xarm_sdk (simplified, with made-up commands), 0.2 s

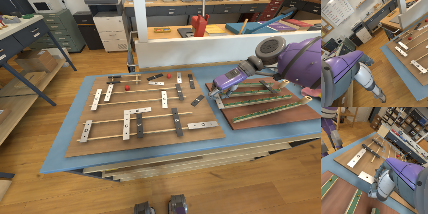R 458 -307 54, 0 1 -100, 0 100 1, 10, tips 18 29 107, 18 63 108, 7 45 62, -10 43 56. L 353 444 262, 0 0 -100, -100 0 0, 96, tips 15 12 123, 21 -106 124, 4 -106 125, -13 -107 122. Base. Head -8 52. Camera 171 -11 411, 61 -9 -79, -14 -99 0
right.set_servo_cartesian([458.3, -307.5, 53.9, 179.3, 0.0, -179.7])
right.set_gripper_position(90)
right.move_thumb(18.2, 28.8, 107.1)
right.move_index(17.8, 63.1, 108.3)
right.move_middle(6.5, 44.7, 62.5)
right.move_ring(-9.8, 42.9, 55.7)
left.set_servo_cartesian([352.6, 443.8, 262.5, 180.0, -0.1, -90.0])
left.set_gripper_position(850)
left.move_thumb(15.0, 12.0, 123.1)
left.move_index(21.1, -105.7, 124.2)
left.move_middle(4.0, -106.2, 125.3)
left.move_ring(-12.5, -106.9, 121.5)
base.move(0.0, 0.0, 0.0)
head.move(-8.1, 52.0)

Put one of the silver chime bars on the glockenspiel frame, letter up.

right.set_servo_cartesian([442.8, -378.4, 54.8, 179.7, -0.5, -179.5])
right.set_gripper_position(0)
right.move_thumb(18.0, 35.3, 103.7)
right.move_index(19.2, 54.9, 104.6)
right.move_middle(6.5, 44.8, 62.4)
right.move_ring(-9.8, 43.0, 55.6)
left.set_servo_cartesian([352.8, 443.9, 262.3, 180.0, 0.0, -90.0])
